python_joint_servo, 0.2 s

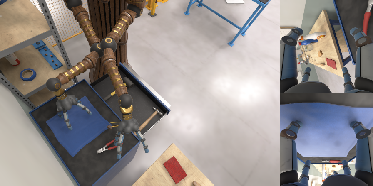R joints -38 75 73 75 -46 -96 -120, 899 -112 1011, 29 30 -91, -6 95 30, 195, tips 0 -110 179, 110 0 179, 0 109 179, -109 0 179. L joints -26 91 95 52 -77 -37 25, 1113 280 1110, 77 18 -62, -24 -81 -54, 195, tips 0 110 179, 110 0 179, 0 -110 179, -110 0 179. Torso joints 327. Camera 1326 240 2147, -49 7 -87, -3 99 10
right.servo_j([-0.658, 1.301, 1.268, 1.317, -0.796, -1.680, -2.097])
right.gripper.move(0.195)
right.move_thumb(0.000, -0.110, 0.179)
right.move_index(0.110, 0.000, 0.179)
right.move_middle(0.000, 0.109, 0.179)
right.move_ring(-0.109, 0.000, 0.179)
left.servo_j([-0.448, 1.588, 1.652, 0.904, -1.338, -0.641, 0.439])
left.gripper.move(0.195)
left.move_thumb(0.000, 0.110, 0.179)
left.move_index(0.110, 0.000, 0.179)
left.move_middle(0.000, -0.110, 0.179)
left.move_ring(-0.110, 0.000, 0.179)
torso.move(0.327)

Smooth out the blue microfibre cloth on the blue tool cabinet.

right.servo_j([-0.677, 1.276, 1.287, 1.424, -0.784, -1.720, -2.171])
right.move_thumb(0.000, -0.111, 0.178)
right.move_index(0.113, -0.005, 0.177)
left.servo_j([-0.447, 1.587, 1.651, 0.900, -1.341, -0.641, 0.444])
